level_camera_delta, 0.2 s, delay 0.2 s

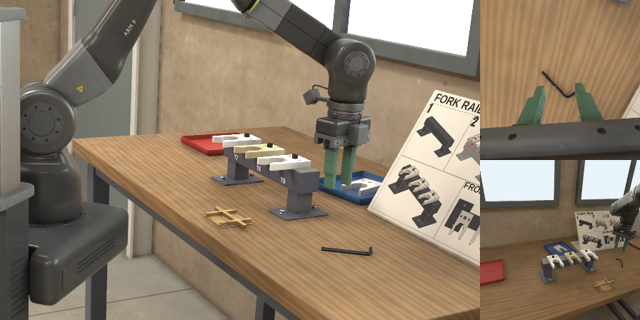R 210 402 1440, 0 100 0, 69 0 72, 40. Base. Camera 529, 2 25 97, 100 -6 0

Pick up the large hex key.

R517527480500467499496
